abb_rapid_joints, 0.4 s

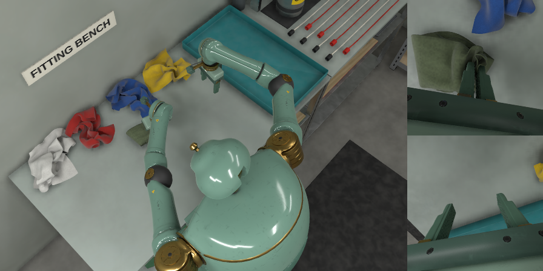R joints 74 53 -47 88 124 -136 -3, 564 -353 922, 0 0 -100, 99 -17 0, 70. L joints 81 -26 -69 26 62 -83 60, 649 -105 802, 37 -6 -93, -27 -96 -5, 5. Torso joints 242. Base. Camera -127 427 2330, 34 -36 -87, -73 -69 1
T_ROB_R: MoveAbsJ [74.0,53.3,-47.3,88.3,123.8,-135.7,-3.1], vmax, fine, tool0;
T_ROB_R: g_MoveTo 70.4;
T_ROB_L: MoveAbsJ [81.4,-25.8,-68.9,25.7,61.8,-82.6,60.2], vmax, fine, tool0;
T_ROB_L: g_MoveTo 5.0;
Set_torso [242.1];
Set_base [0.0,0.0,0.0];

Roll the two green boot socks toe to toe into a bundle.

T_ROB_R: MoveAbsJ [74.0,53.3,-47.2,88.3,123.7,-135.6,-3.2], vmax, fine, tool0;
T_ROB_L: MoveAbsJ [77.7,-19.2,-68.3,40.3,63.5,-87.0,61.1], vmax, fine, tool0;
T_ROB_L: g_MoveTo 0.0;
Set_base [0.1,0.0,0.0];
